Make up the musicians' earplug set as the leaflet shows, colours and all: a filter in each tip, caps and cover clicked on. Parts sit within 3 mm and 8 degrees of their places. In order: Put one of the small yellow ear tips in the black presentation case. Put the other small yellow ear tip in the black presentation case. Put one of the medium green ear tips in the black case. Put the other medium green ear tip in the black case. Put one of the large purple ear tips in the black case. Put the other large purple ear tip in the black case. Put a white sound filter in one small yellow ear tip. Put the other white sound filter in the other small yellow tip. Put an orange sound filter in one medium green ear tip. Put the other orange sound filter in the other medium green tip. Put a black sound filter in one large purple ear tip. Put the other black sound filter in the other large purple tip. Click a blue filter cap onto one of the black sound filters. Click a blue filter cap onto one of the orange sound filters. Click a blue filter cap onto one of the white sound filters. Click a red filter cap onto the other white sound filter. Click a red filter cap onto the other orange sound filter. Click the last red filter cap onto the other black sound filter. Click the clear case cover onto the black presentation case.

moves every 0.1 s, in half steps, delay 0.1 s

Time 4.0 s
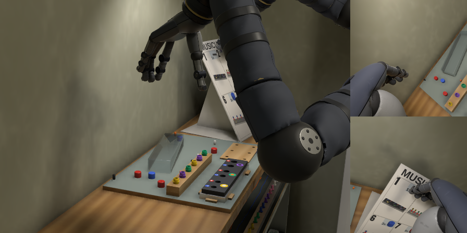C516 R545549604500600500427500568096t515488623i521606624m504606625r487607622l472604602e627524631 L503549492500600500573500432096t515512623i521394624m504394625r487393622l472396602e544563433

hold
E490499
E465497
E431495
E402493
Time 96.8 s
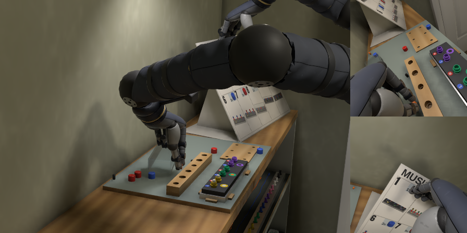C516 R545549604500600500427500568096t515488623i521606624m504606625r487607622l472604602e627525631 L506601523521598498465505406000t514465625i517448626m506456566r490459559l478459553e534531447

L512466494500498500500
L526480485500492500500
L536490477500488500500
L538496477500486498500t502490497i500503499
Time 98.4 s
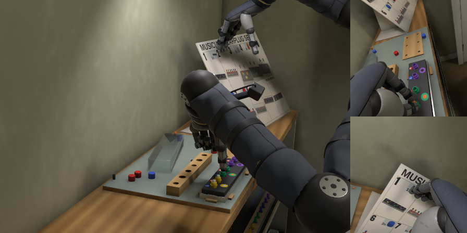C516 R545549604500600500427500568096t515488623i521606624m504606625r487607622l472604602e627524631 L529598511521598504495505400000t515464625i516448626m506456566r490459559l478459553e559583428

hold
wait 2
L498500502
L498500504
L498502504
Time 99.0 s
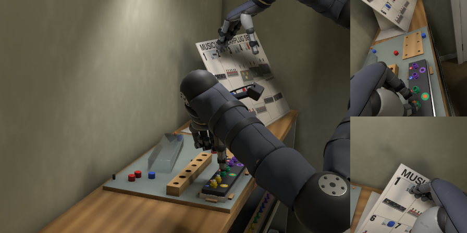C516 R545549604500600500427500568096t515488623i521606624m504606625r487607622l472604602e627524631 L528598512521598504495505400000t515464625i516448626m506456566r490459559l478459553e558582428

hold
hold
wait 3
L500502500
hold
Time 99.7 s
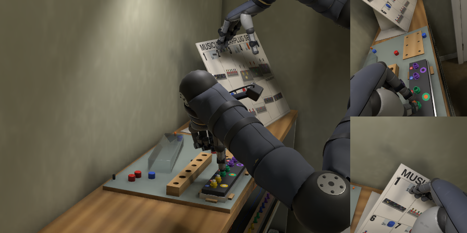C516 R545549604500600500427500568096t515488623i521606624m504606625r487607622l472604602e627524631 L528598512521598504495505400000t515464625i516448626m506456566r490459559l478459553e558582428

L500502500
L500504500
hold
L502502500
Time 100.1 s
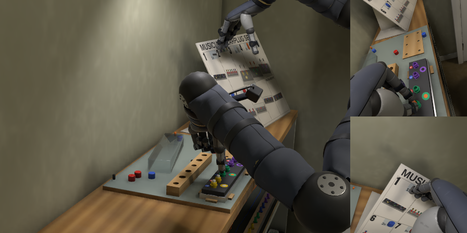C516 R545549604500600500427500568096t515488623i521606624m504606625r487607622l472604602e627524631 L528599512521598504495505400000t515464625i516448626m506456566r490459559l478459553e558582428

L502502500
L500502500
L500502500
hold
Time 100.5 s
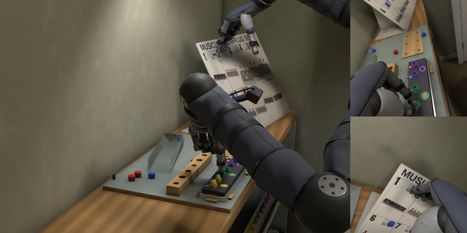C516 R545549604500600500427500568096t515488623i521606624m504606625r487607622l472604602e627524631 L528599512521598504495505400000t515464625i516448626m506456566r490459559l478459553e558582428

hold
Lt502492498
Lt501496499i500502500
Lt500501500i500499500
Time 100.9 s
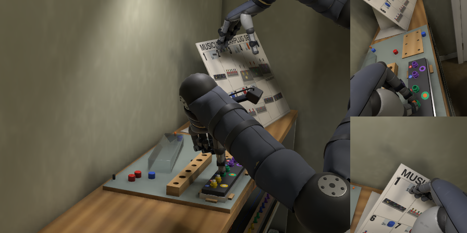C516 R545549604500600500427500568096t515488623i521606624m504606625r487607622l472604602e627524631 L528600512521598504495505400000t515464625i516447626m506456566r490459559l478459553e558583428

Lt500502500i500498500
Lt500503500i500498500
Lt500504500i499496500
Lt500505500i499493500m500500502r500500502l500500502
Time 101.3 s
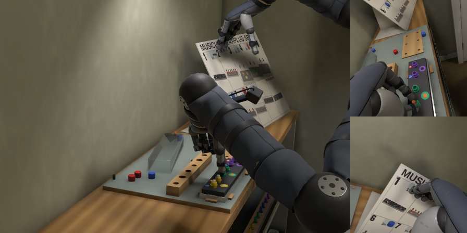C516 R545549604500600500427500568096t515488623i521606624m504606625r487607622l472604602e627524631 L528600512521598504495505400001t515466625i516445626m506456566r490459559l478459553e558583428

Lt500502500m500500505r500500503l500501504
Lt500499499m500500505r500500504
Lm500500505r499499503l501502503
Li500500499m500500502r499500502l501501503
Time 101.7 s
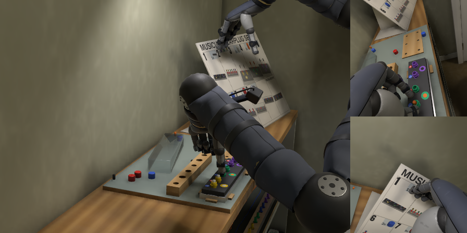C516 R545549604500600500427500568096t515488623i521606624m504606625r487607622l472604602e627524631 L528600512521598504495505400006t515468625i515439626m506456571r490459562l478460557e558583428

Lm500500502r500500502l500500502
Ll500500501
Lm500500501
Lr500501501
hold
L500492500
L502482500r500500501
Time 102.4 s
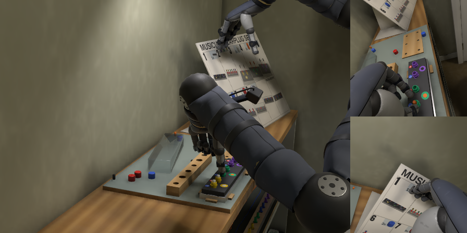C516 R545549604500600500427500568096t515488623i521606624m504606625r487607622l472604602e627524631 L528599512521598504495505400005t515467624i516439625m506456574r490459565l479461559e558582428

L502474500
L500472500
L498474506502500502500
L498478516502502506500
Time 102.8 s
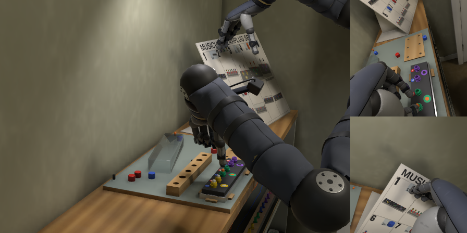C516 R545549604500600500427500568096t515488623i521606624m504606625r487607622l472604602e627524631 L528594512521598504495505400005t515467624i516439625m506456574r490460566l479461559e557581429

L497486528502504510500
L495494538502506512500
L493498544504506514500
L491498548504506518500e474456505
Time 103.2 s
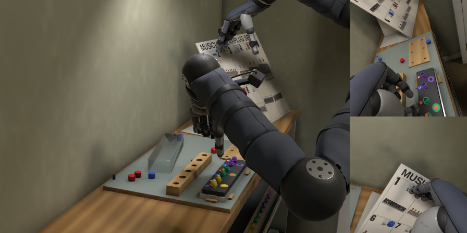C516 R545549604500600500427500568096t515488623i521606624m504606625r487607622l472604602e627524631 L527591518514599505492506401005t515467624i516439625m506456574r490460566l479461559e552576430

L491498550504506518500e472444505
L491498552506508518500e470436507
L491498554506508520500
L491498556506508520500
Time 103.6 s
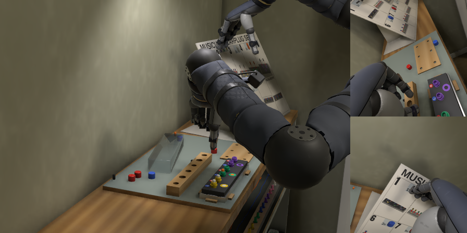C516 R545549604500600500427500568096t515488623i521606624m504606625r487607622l472604602e627525631 L525591529502600507485507401005t515467624i516439625m506456574r490460566l479461559e546563431

L491498556506508520500
L489498556506506522500
L489500560506508522500
L489502560508510520500
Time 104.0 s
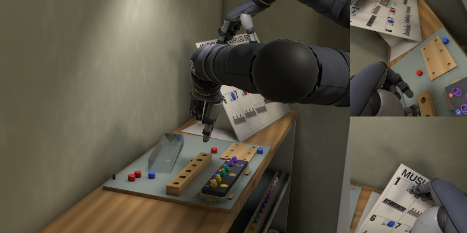C516 R545548604500600500427500568096t515488623i521606624m504606625r487607622l472604602e627525631 L522591541486598511478508403005t515467624i516439625m506456574r490460566l479461559e540532438

L489502560508508520500
L491498560506508522500
L493496562506510522500
L493498560506510522500
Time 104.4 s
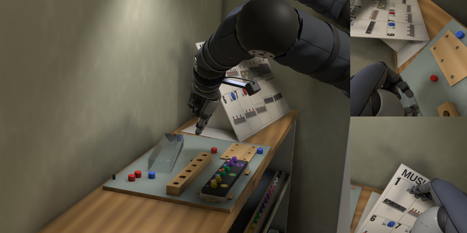C516 R545549604500600500427500568096t515488623i521606624m504606625r487607622l472604602e627525631 L519591555472595516471507405005t515467624i516439625m506456574r490460566l479461559e536518452

L489498558506508522500
L489498556506508520500
L497502552506510518500e485494550
L495500544504508516500e472538515
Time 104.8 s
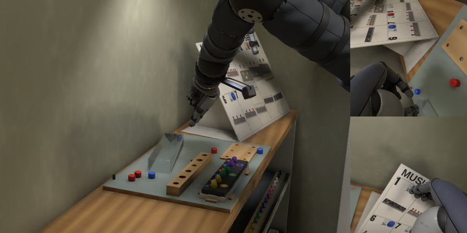C516 R545549604500600500427500568096t515488623i521606624m504606625r487607622l472604602e627525631 L516590568459588522463506407005t515467624i516439625m506456574r490460566l479461559e534506469

L487500536504504514500
L485506540504502512500
L487510546504502508500
L487514548502502504500
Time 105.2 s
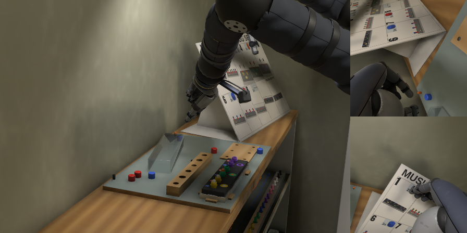C516 R545549604500600500427500568096t515488623i521606624m504606625r487607622l472604602e627525631 L514591578450583526458504409005t515467624i516439625m506456574r490460566l479461559e529513474

L487516546
L485516542
L485516538
L487516534
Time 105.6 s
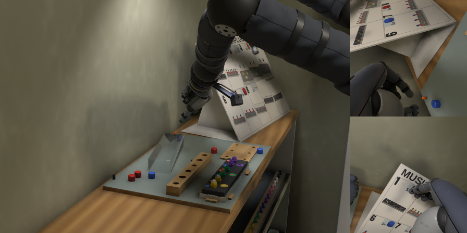C516 R545549604500600500427500568096t515488623i521606624m504606625r487607622l472604602e627525631 L511594588449582527458504409005t515467624i516439625m506456574r490460566l479461559e527516485

L489514530
L488516524
L486520514
L486522508
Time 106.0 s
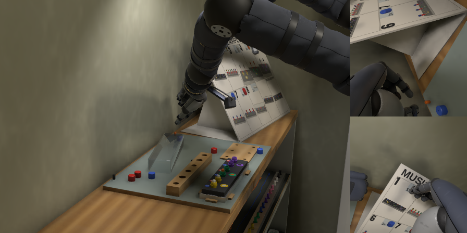C516 R545549604500600500427500568096t515488623i521606624m504606625r487607622l472604602e627525631 L508598595449582527458504410005t515467624i516439625m506456574r490460566l479461559e526517493

L490520504
L494512502
hold
hold
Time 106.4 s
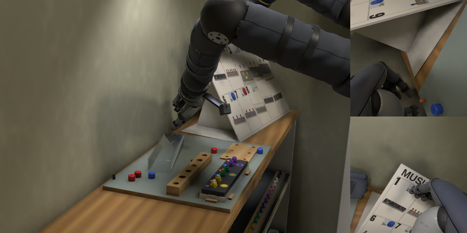C516 R545549604500600500427500568096t515488623i521606624m504606625r487607622l472604602e627525631 L505602596449582527458504410005t515467624i516439625m506456574r490460566l479461559e525521495

hold
hold
L500502500
L500506502
L500508502
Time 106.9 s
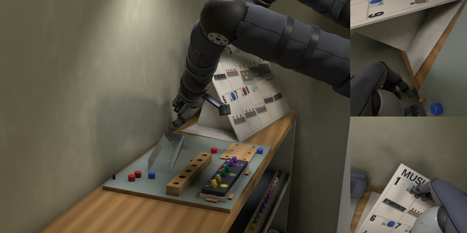C516 R545549604500600500427500568096t515488623i521606624m504606625r487607622l472604602e627525631 L505603596449582528458504410005t515467624i516439625m506456574r490460566l479461559e525521495

L500510500
L500510500
L500510500
L500512500
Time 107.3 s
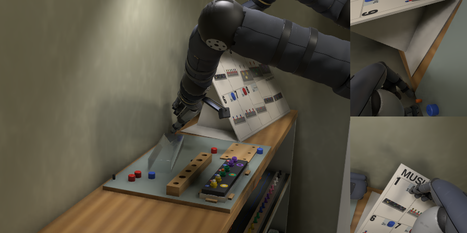C516 R545549604500600500427500568096t515488623i521606624m504606625r487607622l472604602e627525631 L505605597449582528458504410005t515467624i516439625m506456574r490460566l479461559e524523495

L500510500
L500506500
hold
hold
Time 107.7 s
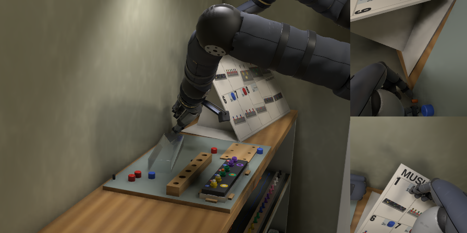C516 R545549604500600500427500568096t515488623i521606624m504606625r487607622l472604602e627525631 L505607597449582528458504410005t515467624i516439625m506456574r490460566l479461559e523526494

hold
L500500500
Lt500496500i500502500
L500502500i500503500
Lt500496500
Lt500496500i500503500
Lt500496500i500503500
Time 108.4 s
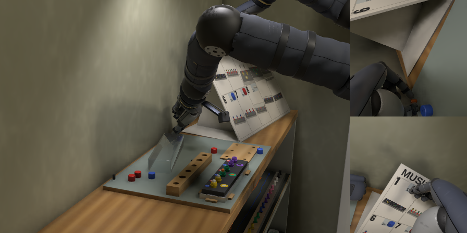C516 R545549604500600500427500568096t515488623i521606624m504606625r487607622l472604602e627525631 L505607597449582528458504410000t515464624i516442625m506456574r490460566l479461559e523526495

Lt500496500i500503500
Lt500496500i500504500
Lt500497499i500503499r500500499
Lt501497498i501503498m500500497r500500497l500499498
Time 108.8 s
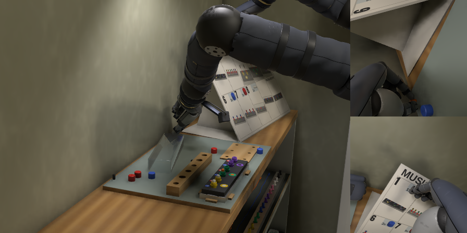C516 R545549604500600500427500568096t515488623i521606624m504606625r487607622l472604602e627525631 L505607597449582528458504410000t515461625i516443626m506456574r490460566l479461559e523526494

Lt501494498i501506498
Lm500500497r500500497l501500497
L502498500m500500497r500500497l500500498
L502488498l500500498
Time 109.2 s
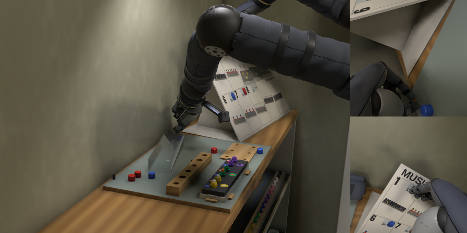C516 R545549604500600500427500568096t515488623i521606624m504606625r487607622l472604602e627525631 L505607597449582528458504410000t515460624i516444625m506456571r490459563l479460557e523526494

L504480498
L508476496
L510472494
L512470486
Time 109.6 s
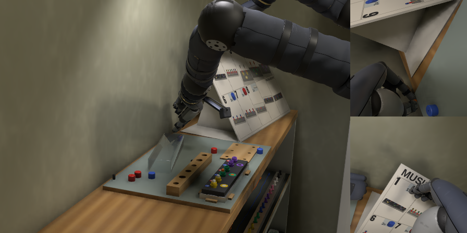C516 R545549604500600500427500568096t515488623i521606624m504606625r487607622l472604602e627525631 L506603596449582528457504410000t515460624i516445625m507456569r490460561l478460555e524523494

L514472480
L518470476
L519470472
L519474466
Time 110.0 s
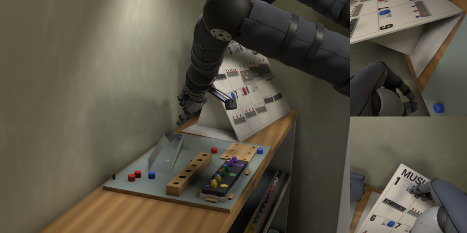C516 R545549604500600500427500568096t515488623i521606624m504606625r487607622l472604602e627525631 L509597592449582528457504410000t515460624i516445625m507456569r490460561l478460555e526518489

L519478462
L519486456500502500500
L517496450498504500500
L515500446498506500500
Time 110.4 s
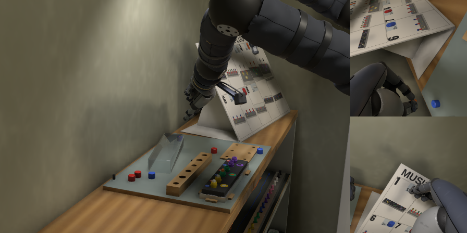C516 R545549604500600500427500568096t515488623i521606624m504606625r487607622l472604602e627525631 L513592583449581528457504410000t515460624i516445625m507456569r490460561l478460555e527515479

L515500444500508500500
L517500442500508498500
L517500442500508498500m500500499r500499499
L517500444500508500500t501494498l500499499
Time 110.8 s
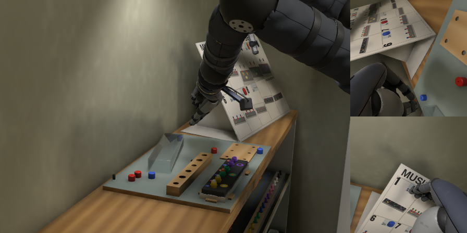C516 R545549604500600500427500568096t515488623i521606624m504606625r487607622l472604602e627525631 L517592571451582531452504412000t515460624i516445625m507456569r490460561l478460555e532511468

L517500442498508500500
L515498440498508500500m500500499
L515496440498508500500e544446499
L515498440498510500500e536468483
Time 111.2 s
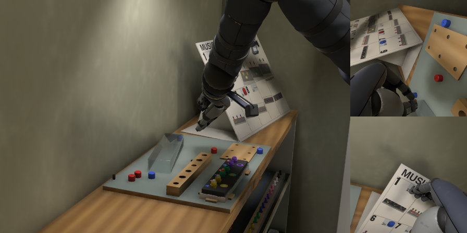C516 R545549604500600500427500568096t515488623i521606624m504606625r487607622l472604602e627525631 L520592558453581534447505416000t516458624i516446625m507456568r490459560l478459554e541498466

L515500440498510500500t500496499e531480471
L498500502500500500500e498500502
Le484506518
hold
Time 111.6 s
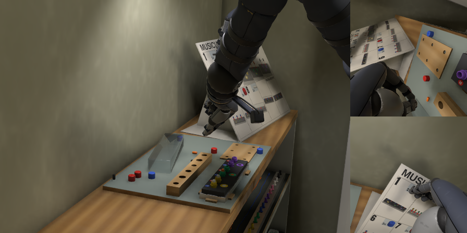C516 R545548603500600500427500568096t515488623i521606624m504606625r487607622l472604602e627524631 L523591549454581537443505418000t516458624i516446625m507456567r490459560l478459554e546494462

hold
hold
hold
Lt500499500i500499500
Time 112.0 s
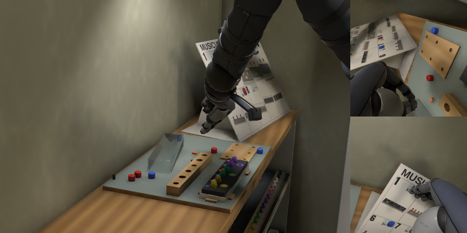C516 R545549604500600500427500568096t515488623i521606624m504606625r487607622l472604602e627524631 L522591551454581536443504418000t515458624i516446625m507456567r490459560l478459554e545494464

Lt499513503i498484503m500500501
Lt499528504i497466503m500500502r500500502l501501501
Lt500542502i497462501m500499504r499500503l501501503
Lt501537498i499469497r499500504l500501504
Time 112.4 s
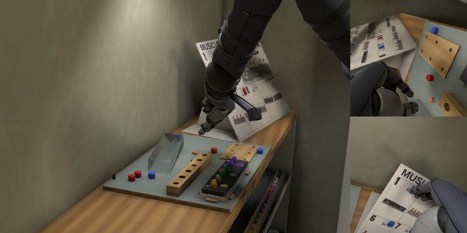C516 R545549604500600500427500568096t515488623i521606624m504606625r487607622l472604602e627524631 L522591551454581536443504418011t515469627i515431628m507456568r490459560l478460555e545494464

Lt500529495i501482496m500500502r500500502l500501504
Lt500517496i502487497m500501503r500500502l500500502
Ll500500501
hold
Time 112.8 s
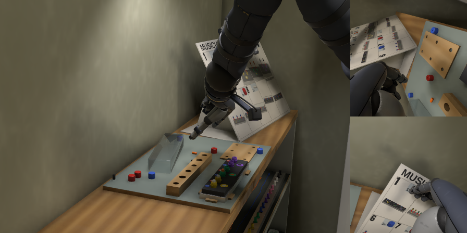C516 R545549604500600500427500568096t515488623i521606624m504606625r487607622l472604602e627524631 L522591551454581536443504418065t515509624i514402626m507456572r490459564l479461559e545494464

Lr500501501
hold
Lr500501501
hold
Lt500497501i500501500
L500502502498498496500
L498504504496496492500t500495501i500502500
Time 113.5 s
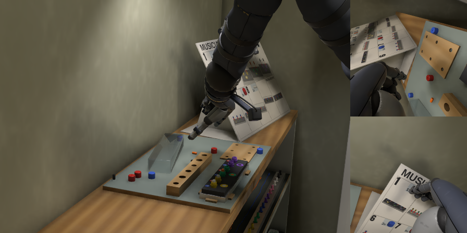C516 R545549604500600500427500568096t515488623i521606624m504606625r487607622l472604602e627524631 L522591551454581536443504418070t515512623i515397625m507456574r490460566l478461559e545494464

L494506508492496488500t500496501i499500500e503480544
L492508510490496486500t500493502i500502501m500500498r500500498l501500499
L492510512490494484500t500495500i500500499m500500501r501500500l501500500e503480564
L492510512488494482500t500494500i500508500r500500501e497490552
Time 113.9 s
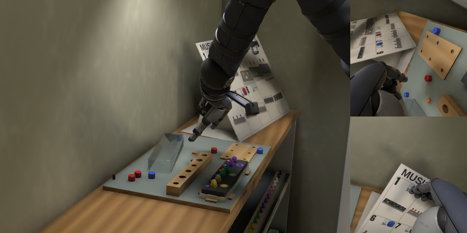C516 R545549604500600500427500568096t515488623i521606624m504606625r487607622l472604602e627524631 L521593553460587530446504416062t515506625i515402626m507456574r490460566l479461559e546490473

L492510514488494480500t500492498i500509496r500500501l500500501e489506532
L490512514488492478500t500492494i500510492e482516520
L488514512488492478500t500489488i500511484e480518520
L488514512486492478500t501488484i501510485e478520520
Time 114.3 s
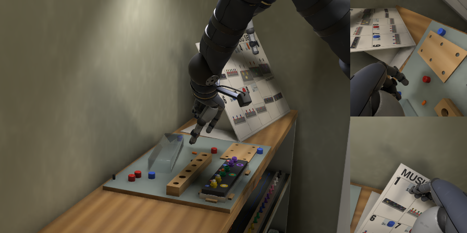C516 R545549604500600500427500568096t515488623i521606624m504606625r487607622l472604602e627525631 L520596555473594519451504413046t515496623i515413623m507456575r490460566l479461559e544491482

L490512512486492478500t501489487i501510490e478520520
L490512512488492480500t500492494i500500499e480522520
L490512512488494482500t499497498i500501499m500500498r500500499l500500499e482522520
L492510510490494482500t501494499i501505499m499500500r500499500l500501500e482522518
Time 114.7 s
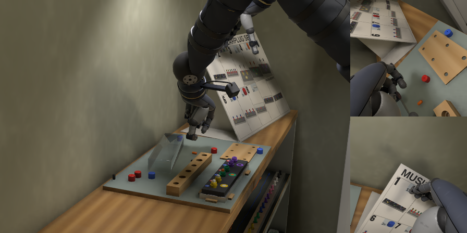C516 R545549604500600500427500568096t515488623i521606624m504606625r487607622l472604602e627524631 L518599558487599508457502410027t516482608i516425608m507456575r490460566l479461560e539495487

L492508510492494486500t501489499i501509499r500499500l500501500e484518514
L494508508492496488500i502512500m500500501r500500501l500500501e486516512
Lt501493499i501505500e492512506
Li501505500
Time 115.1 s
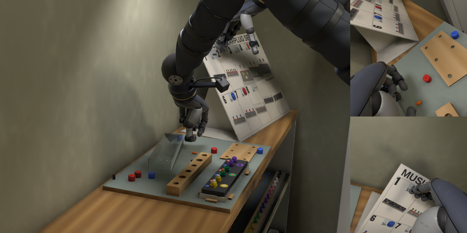C516 R545549604500600500427500568096t515488623i521606624m504606625r487607622l472604602e627524631 L516601559499600500460500408014t517473607i517432608m506456574r490459566l479461560e536499490

L500498500500498500500t500501500i500501500
Lt499505500i500504499m500500498r500500498l500500498
L500500500500500500500t500501500i500501500m499500500r500500499l500500499
Li500502499m500500499
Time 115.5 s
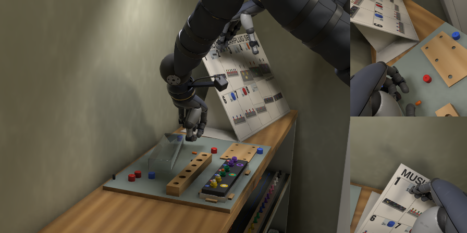C516 R545549604500600500427500568096t515488623i521606624m504606625r487607622l472604602e627524631 L516601559500600500461500408011t517472607i518436608m506456574r490460566l478461560e536500490

Lt501496500i500500501m500500501r500500501
Lt500499499i500502499r500500501
Lt500498499i500503499m500500498r500500498l501500498
Lt500499500i500500499m500500501r499500500l501500501
